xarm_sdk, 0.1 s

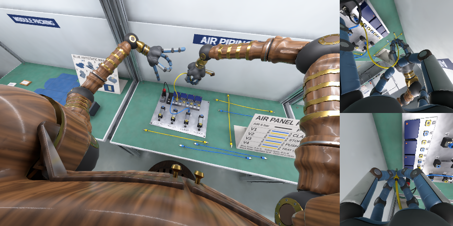R 796 31 226, 21 19 -96, -66 75 0, 9, tips 0 -15 178, 15 0 178, 1 14 178, -14 -1 178. L 760 179 347, 15 -81 -57, 97 23 -6, 20, tips 0 20 163, 146 0 157, 0 -20 163, -140 0 163. Base. Camera 105 19 875, 49 13 -87, 25 -97 0
right.set_servo_cartesian([795.7, 30.9, 225.8, 179.7, 16.3, -138.8])
right.set_gripper_position(40)
right.move_thumb(0.0, -14.7, 178.1)
right.move_index(14.9, 0.3, 177.9)
right.move_middle(1.0, 14.0, 178.0)
right.move_ring(-14.1, -0.6, 177.7)
left.set_servo_cartesian([759.6, 179.1, 347.5, -173.6, 54.9, 108.4])
left.set_gripper_position(88)
left.move_thumb(0.0, 19.6, 162.8)
left.move_index(146.3, 0.3, 157.4)
left.move_middle(0.4, -20.3, 162.9)
left.move_ring(-140.0, 0.2, 162.8)
base.move(0.0, 0.0, 0.0)

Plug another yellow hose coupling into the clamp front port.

right.set_servo_cartesian([755.3, 25.5, 224.0, 176.7, 16.9, -147.2])
right.set_gripper_position(0)
right.move_thumb(0.0, 1.9, 167.7)
right.move_index(-10.1, 0.3, 161.9)
right.move_middle(0.0, -11.0, 162.0)
right.move_ring(9.9, 0.4, 161.7)
left.set_servo_cartesian([754.7, 203.8, 368.2, -171.1, 53.3, 111.8])
left.set_gripper_position(89)
left.move_thumb(0.0, 19.9, 162.5)
left.move_index(146.3, 0.3, 157.5)
left.move_middle(0.5, -20.1, 162.9)
left.move_ring(-146.0, 0.2, 157.8)
base.move(0.1, 0.0, 0.0)
